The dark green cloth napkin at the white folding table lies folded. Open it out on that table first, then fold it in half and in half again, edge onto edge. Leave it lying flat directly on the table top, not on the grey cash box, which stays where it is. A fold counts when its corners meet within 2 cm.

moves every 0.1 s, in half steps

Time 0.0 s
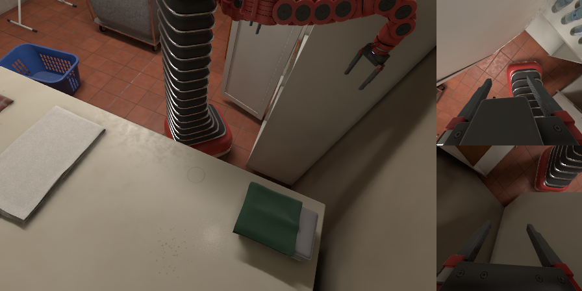C558 R656649426500600500462500593080e609586437 L585713607500600500538500407080e569651561

R496496501 L498498500
R498496500
R503492495499498496500
R511486483498496492500
R518476470497494486500e499500486 Le500502500
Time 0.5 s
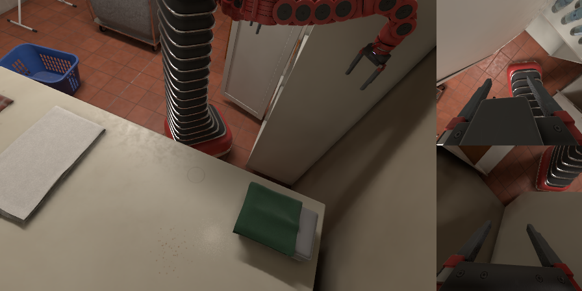C558 R657648425502600500461501592080e609586436 L585713607500600500538500407080e570651561

R527468452496492482500e499502478 Le500500500
R531462432493490477500e498506472 Le500500500
R533458413490488473500e495510464 Le500502500
R528458392486488472500e491516459 Le500502500
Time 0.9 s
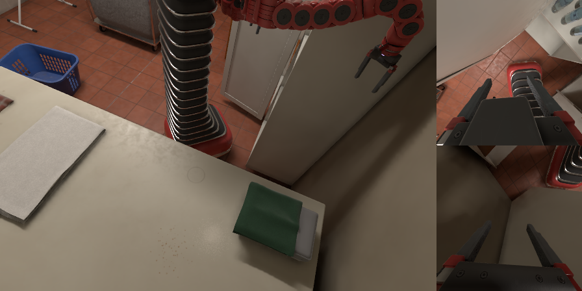C558 R662642415513599497457508590080e608586432 L585713607500600500538500407080e569651561

R520458371482488471500e490522453
R508462353478488472500e485532450 Le502494500
R488476335472490475500e483544448 Le502496500
R463492322467494480500e479558449 Le502500500
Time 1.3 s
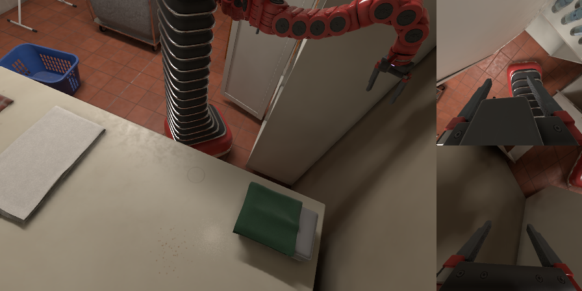C558 R664637396526596490454522586080e606590425 L585713607500600500538500407080e570650561

R434506312463498487500e476570452 Le502500500
R401524308461500498500e472580455 Le502500502
R368536309457500507500e465586460
R340544321455498518500e460594463
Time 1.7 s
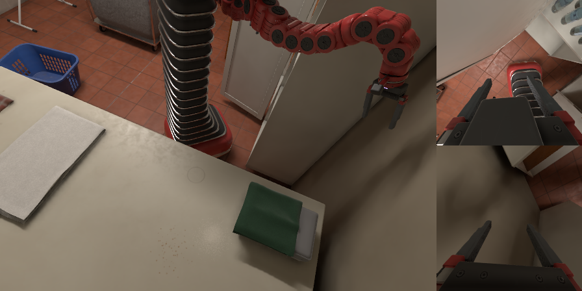C558 R653640367530591473453539579080e602600417 L585713607500600500538500407080e570650561

R316540334452492526500e444590469 Le500500500
R299528350452484533500e432584469
R288514367453476538500
R284500386454470544500
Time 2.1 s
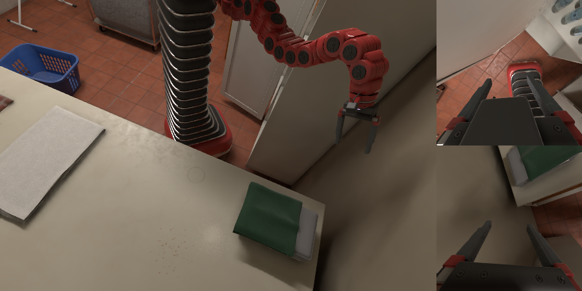C558 R625645343521586453442549565080e592612412 L585713607500600500538500407080e570650561

R286488404455468550500
R292480425459468556500
R304470441462468561500
R318462458464470565500e417534505 Le500502500
